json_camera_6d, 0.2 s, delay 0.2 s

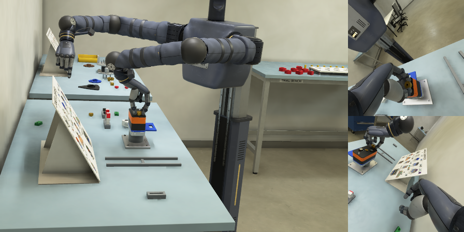R -436 -175 2027, -8 96 26, 18 27 -95, 10, tips 16 29 125, 15 65 125, 7 44 74, -10 40 66, -21 39 60. L -138 -19 1886, -9 95 29, -86 7 -51, 14, tips 14 -33 124, 25 -63 126, 6 -62 125, -10 -43 56, -22 -42 51. Base. Camera 1490, 8 -96 -27
{"right": {"position": [-0.436, -0.175, 2.027], "rotation": [0.981, 0.025, 0.191, 0.177, 0.274, -0.945], "gripper": 0.010, "thumb": [0.016, 0.029, 0.125], "index": [0.015, 0.065, 0.125], "middle": [0.007, 0.044, 0.074], "ring": [-0.010, 0.040, 0.066], "little": [-0.021, 0.039, 0.060]}, "left": {"position": [-0.138, -0.019, 1.886], "rotation": [0.508, 0.292, -0.810, -0.856, 0.072, -0.511], "gripper": 0.014, "thumb": [0.014, -0.033, 0.124], "index": [0.025, -0.063, 0.126], "middle": [0.006, -0.062, 0.125], "ring": [-0.010, -0.043, 0.056], "little": [-0.022, -0.042, 0.051]}, "base": [0.000, 0.000, 0.000]}

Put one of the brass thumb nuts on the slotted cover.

{"right": {"position": [-0.437, -0.175, 2.027], "rotation": [0.981, 0.024, 0.190, 0.177, 0.274, -0.945], "gripper": 0.011, "thumb": [0.016, 0.029, 0.125], "index": [0.015, 0.064, 0.125], "middle": [0.007, 0.044, 0.074], "ring": [-0.010, 0.040, 0.065], "little": [-0.021, 0.039, 0.060]}, "left": {"position": [-0.138, -0.021, 1.886], "rotation": [0.532, 0.278, -0.800, -0.842, 0.076, -0.533], "gripper": 0.020, "thumb": [0.014, -0.030, 0.124], "index": [0.025, -0.067, 0.126], "middle": [0.006, -0.066, 0.125], "ring": [-0.010, -0.043, 0.056], "little": [-0.021, -0.041, 0.051]}, "base": [0.000, 0.000, 0.000]}
